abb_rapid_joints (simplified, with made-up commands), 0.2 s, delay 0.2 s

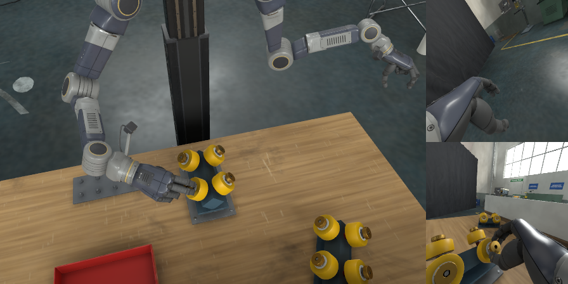R joints 62 38 -72 77 105 -57 -43, 523 -132 126, 0 70 -71, 77 45 45, 21, tips 15 29 124, 24 65 125, 6 65 126, -10 42 57, -21 41 51. L joints 92 23 -18 85 24 -58 -15, 266 698 80, 19 16 -97, -49 -84 -23, 62, tips 15 -8 124, 24 -85 125, 6 -85 125, -10 -40 67, -21 -39 59. Torso joints 665. Base. Camera 1009 -188 870, -63 16 -76, 26 97 0
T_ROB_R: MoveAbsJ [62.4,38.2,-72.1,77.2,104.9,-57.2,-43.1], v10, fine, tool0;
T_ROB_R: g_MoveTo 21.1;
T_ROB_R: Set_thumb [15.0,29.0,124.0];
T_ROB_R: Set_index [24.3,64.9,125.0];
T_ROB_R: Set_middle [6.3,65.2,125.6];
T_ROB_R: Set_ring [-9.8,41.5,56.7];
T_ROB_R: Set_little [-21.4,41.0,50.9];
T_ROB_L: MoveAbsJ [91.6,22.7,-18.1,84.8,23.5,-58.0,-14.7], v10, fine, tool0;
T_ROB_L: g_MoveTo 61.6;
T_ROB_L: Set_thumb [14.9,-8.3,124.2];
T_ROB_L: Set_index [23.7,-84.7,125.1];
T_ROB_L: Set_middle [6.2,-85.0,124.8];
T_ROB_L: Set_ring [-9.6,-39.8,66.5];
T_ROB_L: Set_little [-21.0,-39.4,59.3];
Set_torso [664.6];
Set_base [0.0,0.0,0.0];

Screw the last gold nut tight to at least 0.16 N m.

T_ROB_R: MoveAbsJ [68.8,41.0,-83.4,92.6,74.2,-45.9,15.5], v400, fine, tool0;
T_ROB_R: g_MoveTo 6.2;
T_ROB_R: Set_thumb [16.9,44.7,119.0];
T_ROB_R: Set_index [23.0,57.3,122.9];
T_ROB_R: Set_middle [6.0,55.4,122.2];
T_ROB_R: Set_ring [-10.7,42.2,56.0];
T_ROB_R: Set_little [-20.7,40.3,51.3];
T_ROB_L: MoveAbsJ [91.6,22.7,-18.1,84.7,23.5,-57.9,-14.7], v10, fine, tool0;
T_ROB_L: g_MoveTo 62.0;
T_ROB_L: Set_thumb [14.9,-8.8,124.2];
T_ROB_L: Set_index [23.7,-84.1,125.1];
T_ROB_L: Set_middle [6.1,-85.2,124.8];
T_ROB_L: Set_ring [-9.7,-40.3,66.1];
T_ROB_L: Set_little [-20.9,-39.3,59.3];
Set_base [0.0,0.1,0.0];
